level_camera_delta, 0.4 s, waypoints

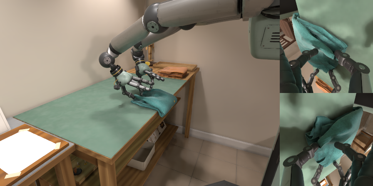R 40 334 946, 25 81 -53, 75 -51 -42, 35, tips 0 -28 145, 23 101 131, 0 26 146, -23 103 129. L -23 335 835, 59 81 7, -75 51 42, 36, tips 0 28 145, 23 -100 132, 0 -26 147, -23 -102 129. Base. Camera 1207, 0 36 93, 100 1 0

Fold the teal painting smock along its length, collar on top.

R498500500501500502499t500500500i500502498m500500500r500499501 L498500501501500502499t500500500i500496496m500500500r500499499 B500500500
